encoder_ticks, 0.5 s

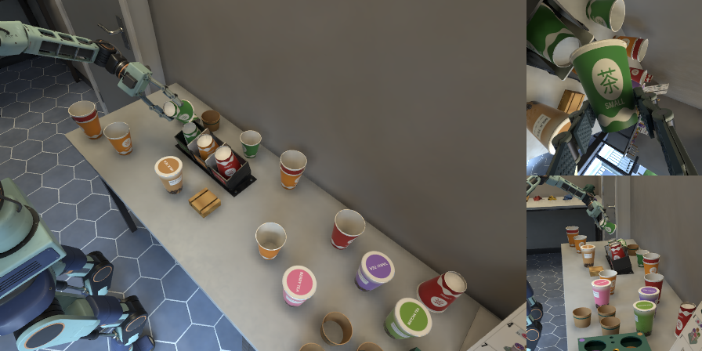R joints -60 62 -42 78 -27 70 -3, 587 107 238, 26 -86 -44, 60 -21 77, 54. Torso joints 407. Base. Camera 175 -659 915, 49 40 -78, 69 -72 6
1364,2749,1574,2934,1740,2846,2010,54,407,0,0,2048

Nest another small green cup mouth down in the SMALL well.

1384,2774,1606,2915,1662,2868,1823,53,407,0,0,2048
